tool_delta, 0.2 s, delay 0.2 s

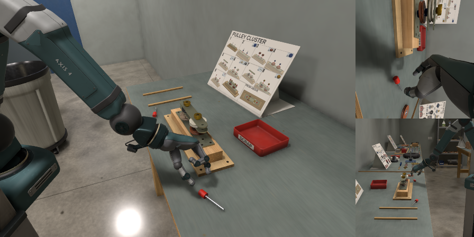R 27 437 441, 42 74 -52, 78 0 63, 26, tips 15 18 124, 15 75 125, 6 44 74. Base. Camera 505, -3 51 86, 100 7 0

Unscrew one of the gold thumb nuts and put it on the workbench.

R492513468504514504500t500500500i500500500m500500500 B500500500
